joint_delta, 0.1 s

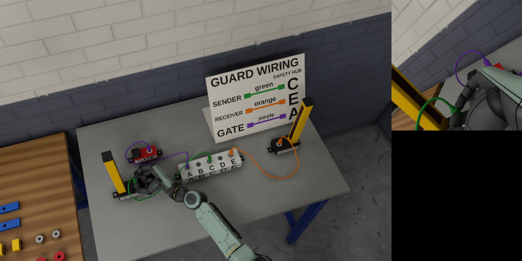R joints 27 26 61 61 -25 15, 827 -228 59, 79 53 -31, 56 -83 -1, 1, tips 23 41 129, 24 69 130, 8 54 76, -13 51 67. Torso joints 650. Base. Camera 343 186 1376, 24 -47 -85, -89 -45 -1

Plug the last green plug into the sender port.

R499500497480499513499t502518491i504483489m500500500r500499500 B500500500
